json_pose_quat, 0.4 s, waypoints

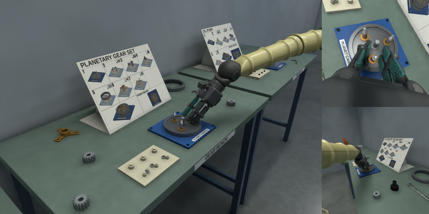R 716 -145 54, 40 51 -76, 78 -62 -1, 31. Base. Camera 292 634 530, 53 -72 -44, -81 -59 0
{"arm": {"position": [0.716, -0.145, 0.054], "rotation": [0.154, -0.844, -0.408, -0.312], "gripper": 0.031}, "base": [0.000, 0.000, 0.000]}

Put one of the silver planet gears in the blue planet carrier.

{"arm": {"position": [0.717, -0.148, 0.092], "rotation": [0.153, -0.847, -0.404, -0.310]}, "base": [0.000, 0.000, 0.001]}
